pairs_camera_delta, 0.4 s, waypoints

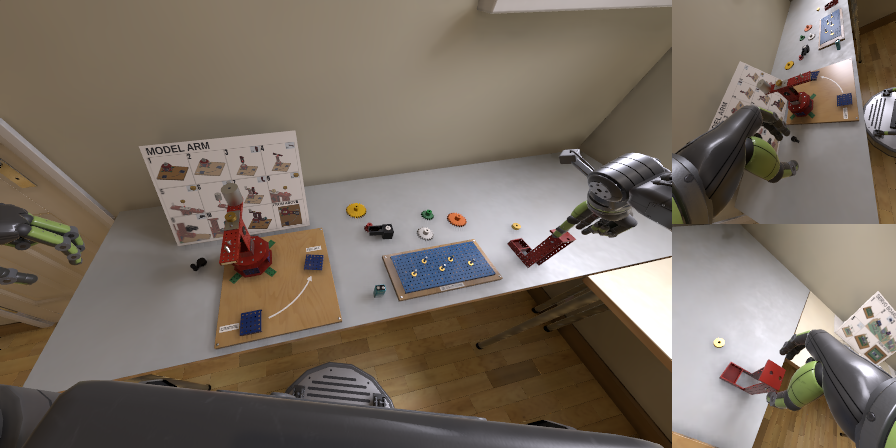R 588 16 558, -1 63 78, 98 -16 14, 62, tips 15 8 125, 24 85 126, 7 85 125, -10 40 66, -22 39 60. L -450 66 352, 0 64 77, -72 53 -44, 40, tips 15 -19 125, 23 -74 125, 6 -75 126, -10 -40 66, -21 -39 60. Base. Head 5 50. Camera 1396, 0 -64 -77

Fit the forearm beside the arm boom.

R: position x=-1 y=+22 z=+25 rotation rx=+0.0 ry=+0.3 rz=+0.3 grip=+1 thumb thumb_x=+0 thumb_y=+0 thumb_z=+0 index index_x=+0 index_y=+0 index_z=+0 middle middle_x=+0 middle_y=+0 middle_z=+0 ring ring_x=+0 ring_y=+1 ring_z=-1 little little_x=+0 little_y=+0 little_z=+0 | L: position x=+0 y=+0 z=+0 grip=-1 thumb thumb_x=+0 thumb_y=+1 thumb_z=+0 index index_x=-1 index_y=-1 index_z=+0 ring ring_x=+0 ring_y=+0 ring_z=+0 little little_x=+1 little_y=+0 little_z=+0 | base forward=+0 left=+0 turn_left=+0.0 | head pan=-0.1 tilt=+0.0
